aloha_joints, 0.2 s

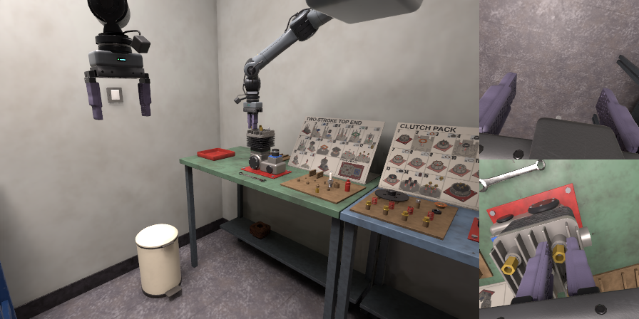R joints 80 18 -128 43 -52 21 -137, 612 -291 231, 0 0 -100, 99 -12 0, 19. L joints 8 84 -22 117 -80 -11 118, 325 458 361, 0 0 -100, 0 -100 0, 94. Torso joints 699. Base. Camera -265 686 403, 68 -68 -25, -71 -70 -1
[0.142, 1.470, -0.386, 2.043, -1.398, -0.199, 2.052, 1.00, 1.392, 0.312, -2.239, 0.758, -0.912, 0.364, -2.387, 0.20, 0.699, 0.000, 0.000, 0.000]

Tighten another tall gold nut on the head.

[0.142, 1.471, -0.386, 2.043, -1.399, -0.199, 2.052, 1.00, 1.409, 0.307, -2.292, 0.778, -0.875, 0.390, -2.523, 0.00, 0.699, 0.000, 0.000, 0.000]
